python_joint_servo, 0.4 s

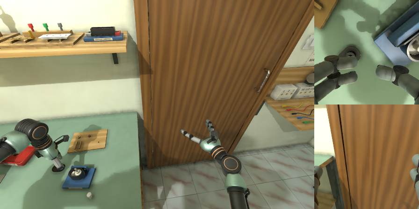R joints 6 -2 92 67 -32 19, 652 -105 155, 86 50 -7, 50 -86 4, 126, tips 0 -75 146, 12 74 147, -12 74 147. L joints -7 66 101 63 -87 64, 404 510 78, 2 3 -100, -59 -81 -3, 23, tips 0 21 129, 12 -20 131, -12 -19 131. Torso joints 726. Base. Camera 138 15 699, 77 12 -63, 16 -99 0
right.servo_j([0.098, -0.043, 1.608, 1.172, -0.564, 0.330])
right.gripper.move(0.126)
right.move_thumb(0.000, -0.075, 0.146)
right.move_index(0.012, 0.074, 0.147)
right.move_middle(-0.012, 0.074, 0.147)
left.servo_j([-0.123, 1.146, 1.762, 1.100, -1.513, 1.117])
left.gripper.move(0.023)
left.move_thumb(0.000, 0.021, 0.129)
left.move_index(0.012, -0.020, 0.131)
left.move_middle(-0.012, -0.019, 0.131)
torso.move(0.726)
base.move(0.000, 0.000, 0.000)

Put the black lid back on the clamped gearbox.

right.servo_j([0.098, -0.042, 1.609, 1.174, -0.563, 0.329])
left.servo_j([-0.061, 1.067, 1.597, 1.033, -1.498, 0.966])
left.move_thumb(0.000, 0.021, 0.130)
left.move_index(0.012, -0.019, 0.131)
